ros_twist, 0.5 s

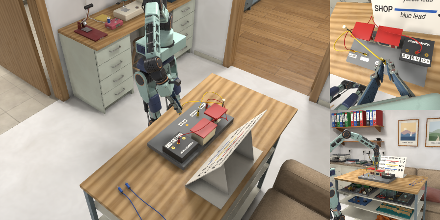R 468 -424 170, 39 23 -89, 46 -89 -3, 11. Base. Camera 1137 -1396 1201, -46 59 -66, 79 62 1

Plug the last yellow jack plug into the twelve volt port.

twist: {linear: {x: 0.077, y: -0.222, z: -0.046}, angular: {x: 0.09, y: -0.30, z: -0.64}}
gripper: {position: 0.000}
cmd_vel: {linear: {x: 0.000, y: 0.000}, angular: {z: 0.000}}
